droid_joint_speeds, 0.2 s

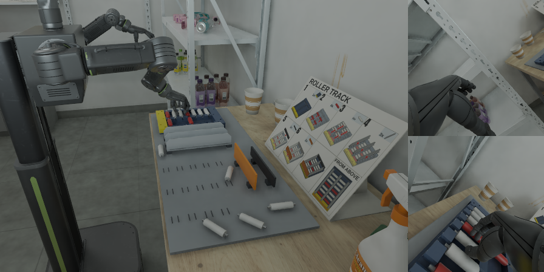R joints 94 -1 -120 99 44 -77 120, 488 75 44, 13 -2 -99, 99 -6 14, 19, tips 14 22 105, 20 55 105, 6 54 105, -9 36 47, -18 35 43. L joints 133 116 -104 131 77 -68 16, 389 441 280, 31 0 -95, -95 0 -31, 81, tips 13 10 103, 18 -89 104, 3 -90 105, -11 -90 102, -24 -88 86. Torso joints 788. Base. Camera 252 -1100 541, 25 85 -46, 96 -28 0

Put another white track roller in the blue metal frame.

[0.07, 0.03, 0.03, 0.06, 0.05, -0.02, -0.01, 0.75, -0.006, 0.007, 0.000, 0.000, 0.000, 0.000, 0.000, 0.008, 0.000, 0.002, 0.000, 0.017, -0.002, -0.008, 0.018, 0.00, 0.00, 0.00, 0.00, 0.00, 0.00, 0.00, 0.00, 0.000, 0.000, 0.000, 0.000, 0.000, 0.000, 0.000, 0.000, 0.000, 0.000, 0.000, 0.000, 0.000, 0.000, 0.000, -0.001, 0.000, 0.000, 0.00]
